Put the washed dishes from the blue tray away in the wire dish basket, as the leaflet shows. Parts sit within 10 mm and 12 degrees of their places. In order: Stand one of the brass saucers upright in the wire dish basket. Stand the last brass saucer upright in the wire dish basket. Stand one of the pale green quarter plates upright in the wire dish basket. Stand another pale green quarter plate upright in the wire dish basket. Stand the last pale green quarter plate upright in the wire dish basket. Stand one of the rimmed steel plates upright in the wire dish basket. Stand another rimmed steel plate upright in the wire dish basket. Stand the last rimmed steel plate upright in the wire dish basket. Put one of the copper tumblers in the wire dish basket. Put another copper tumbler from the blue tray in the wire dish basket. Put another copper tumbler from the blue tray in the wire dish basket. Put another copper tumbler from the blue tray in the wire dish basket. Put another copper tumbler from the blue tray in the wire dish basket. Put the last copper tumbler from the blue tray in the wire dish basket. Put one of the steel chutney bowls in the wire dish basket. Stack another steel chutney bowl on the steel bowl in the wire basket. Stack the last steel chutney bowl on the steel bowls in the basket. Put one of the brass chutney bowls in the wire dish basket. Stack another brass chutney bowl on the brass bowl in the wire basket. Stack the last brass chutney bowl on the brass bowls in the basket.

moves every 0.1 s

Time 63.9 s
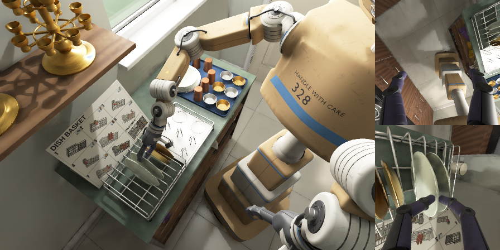C558 R454702340462581455456441433006t500487644i500510644e502626420 L544628261500600500445500584126t500575646i500426647e600557263

hold
hold
R503488502
R505477504t500499500i500501500
R507467507t500498501i500503501
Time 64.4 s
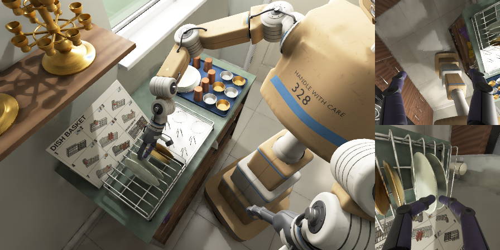C558 R455698341461580455456441433006t500488644i500510644e502624423 L544628261500600500445500584126t500575646i500426647e600556263

R510463511501499500500t500496501i500505501
R517473522505495499500t500496501i500506502
R523489532509492498500
R527502539511491498500t500498501i500503501e502488521
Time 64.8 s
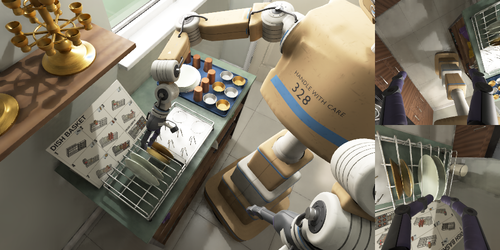C558 R461688350465583458460445427015t500483645i500515646e502618431 L545628261500600500445500584126t500575646i500426647e600556263

R528511542512490498500i500502501
R527514543512489498500
R526515544512489497500
R525514546512490497500
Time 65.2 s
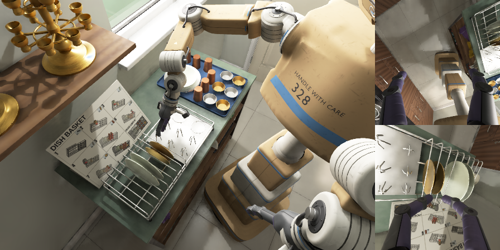C558 R473694369473591468471460413018t500482646i500517647e505615442 L544628262500600500445500584126t500575646i500426647e600557263

R521513546511491498500
R519513548511491498500
R516512548510491498500
R514510549509491498500
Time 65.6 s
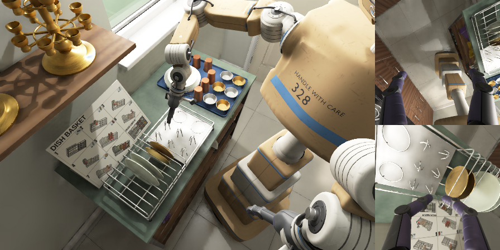C558 R481700390479595479483475405018t500482646i500517647e510613453 L544628261500600500445500584126t500575646i500426647e600557263

R512510550509492499500
R511510549509492499500
R512511550509492499500
R511510549509493499500
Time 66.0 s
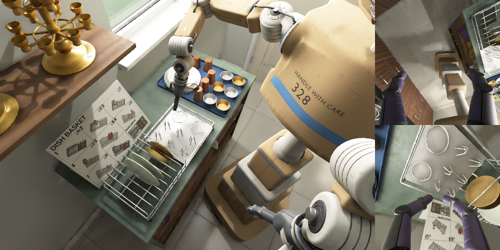C558 R485705412482598489495488401018t500482646i500517647e517610463 L545628262500600500445500584126t500575646i500426647e600557263

R511510550509493499500
R511510549509493498500
R511510550509492498500
R511510550509492499500
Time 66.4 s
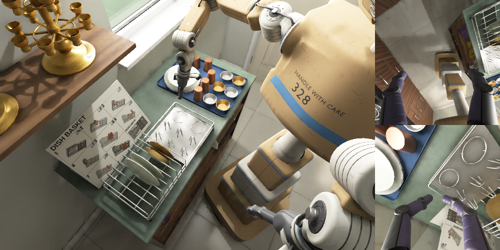C558 R490711434486599500506501400018t500482646i500517647e524607470 L545628261500600500445500584126t500575646i500426647e600557263

R511509549509493500500
R511509550509493499500
R511510549509492499500
R511514546508493499500
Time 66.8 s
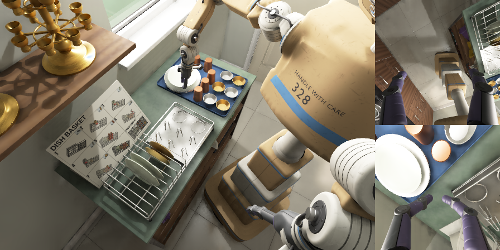C558 R494716456486598512518514403018t500482646i500517647e529604474 L545628261500600500445500584126t500575646i500426647e600557263

R510517542508493499500
R508520533507494500500
R507522525505495500500
R505518515503497500500
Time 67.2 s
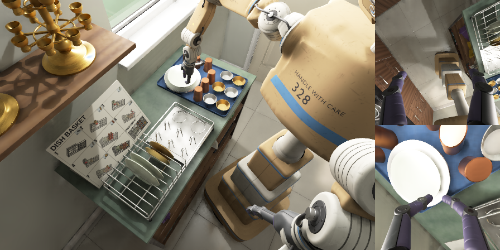C558 R497725472486597520527523406018t500482646i500517647e528607473 L545628261500600500445500584126t500575646i500426647e599557263

R503512509502499500500
R503505503
R502500500501500501500
hold
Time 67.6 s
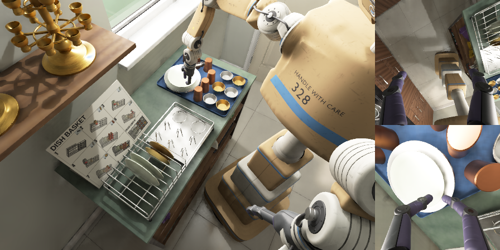C558 R497729474486597522528525407018t500482646i500517647e527609472 L544628261500600500445500584126t500575646i500426647e600557263

hold
R501499500
hold
R502500500
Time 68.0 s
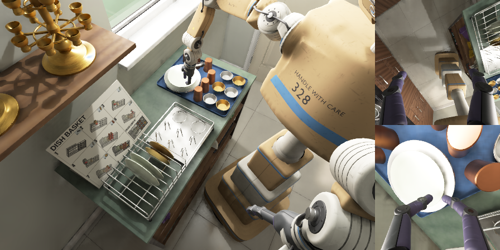C558 R497729474486597522528525407018t500482646i500517647e527610472 L545628261500600500445500584126t500575646i500426647e599557263

R503511500
R503522500
R502524500500499499500e489520486
R502520501
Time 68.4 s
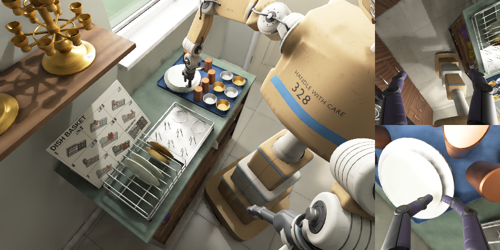C558 R498737475487597522528525407018t500482646i500517647e524616468 L545628261500600500445500584126t500575646i500426647e599557263

R500513504
R500508509
R500504508
R500503505t500501500i500499500
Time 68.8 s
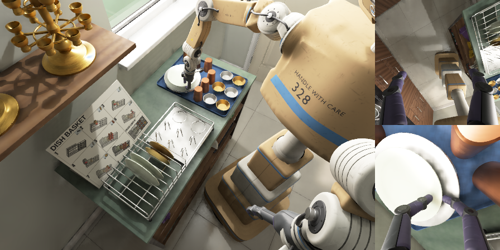C558 R497742477487597522529525407019t500482646i500517647e523620466 L545628261500600500445500584126t500575646i500426647e600557263

R501503499t500506498i500491497
R503502495t500512495i500483493
Rt500517492i500476488
R502500498t500511495i500483492
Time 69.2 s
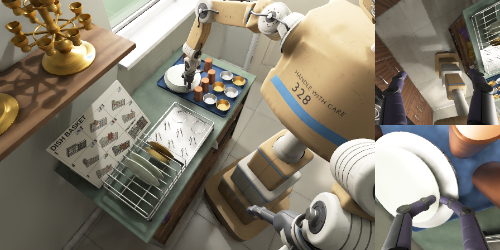C558 R497743476487597522529525407002t500490643i500509644e522621465 L545628261500600500445500584126t500575646i500426647e599557263

Rt500503500i500492497
Rt500505499i500488495
Rt500514494i500476487
Rt500522488i500466477
Rt500522487i500466476
Rt500523487i500465475
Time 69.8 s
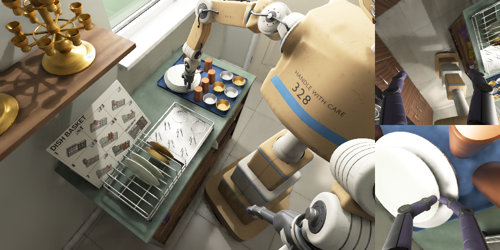C558 R497743476487597522529525408000t500492642i500508644e522621465 L545628261500600500445500584126t500575646i500426647e599557263

Rt500521488
Ri500464475
R502498499
R502492499
R501485499
R501480499
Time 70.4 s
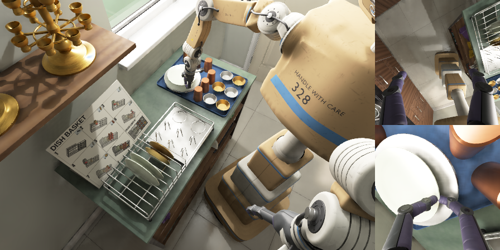C558 R497740476487597522529525408000t500492642i500508644e523618466 L544628262500600500445500584126t500575646i500426647e599557263

R501478500
R501472501498501500500
R501466501497501499500
R500461503495500498500
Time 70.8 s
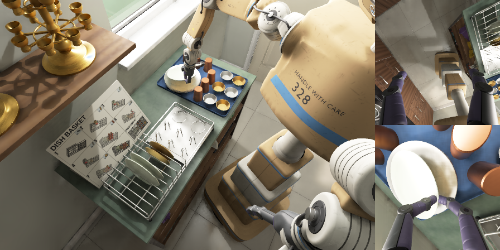C558 R497729476487597520528523407000t500492643i500506643e527609472 L544628261500600500445500584126t500575646i500426647e600557263

R500461507492500497500i500468477
R498464510487500496500
R497468513484500495500t500523486i500469478
R497473514483500495500
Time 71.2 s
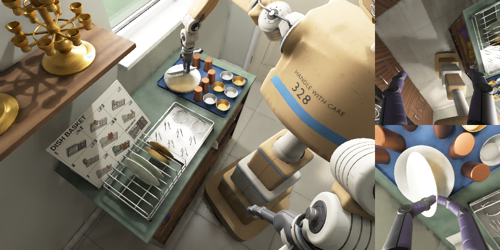C558 R496714480492600503529505404000t500491643i500505643e535598477 L545628261500600500445500584126t500575646i500426647e599557263

R497477514482500495500
R497481514482500495500
R497482513483500495500
R499474507484502495500
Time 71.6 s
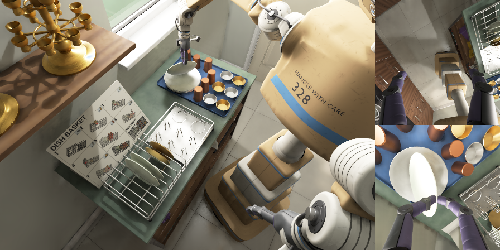C558 R495706486500597477528478407000t500491643i500505643e534599477 L544628262500600500445500584126t500575646i500426647e599557263

R501465498486505497500
R504457488490507499500t500524486i500470479e510488505
R507453479493508500500
R509455470495509500500
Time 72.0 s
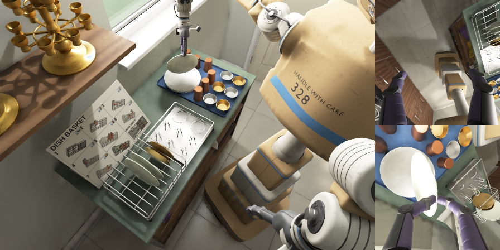C558 R495689481499593462519463409000t500491643i500505643e539594479 L544628261500600500445500584126t500575646i500426647e600557263

R510460463495510500500
R510472456495509500500
R510481451495508500500
R509487447496508500500
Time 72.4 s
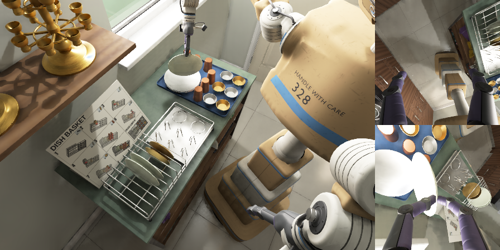C558 R498676463493590458506458409000t500491643i500505643e554588484 L545628261500600500445500584126t500575646i500426647e599557263

R507491446496508501500
R504492445495508501500
R499492446495508501500
R494492447495509501500e492516500
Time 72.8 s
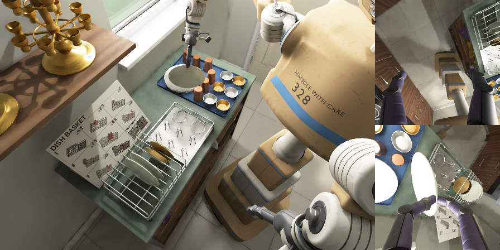C558 R499673440486588454496453412000t500491643i500505643e559591485 L545628261500600500445500584126t500575646i500426647e599557263

R490491448495510501500t500524485i500470480
R486491448495510501500
R485491450495509501500
R484490450495509501500
